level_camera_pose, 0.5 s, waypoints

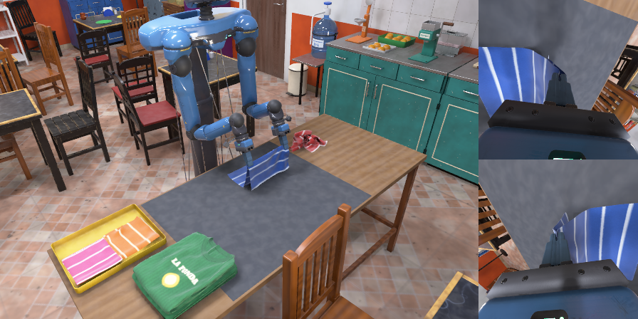R 16 1014 1469, 25 91 -33, -55 42 72, 3. L 211 1028 1636, 25 91 -34, 55 -42 -72, 3. Base. Camera 1981, -2 56 83, 100 3 0
R504754617525591467445542572003 L553757659525591466555458428003 B500500500

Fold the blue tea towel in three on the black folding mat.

R502755620525591467445542572002 L551759661526591467555458428000
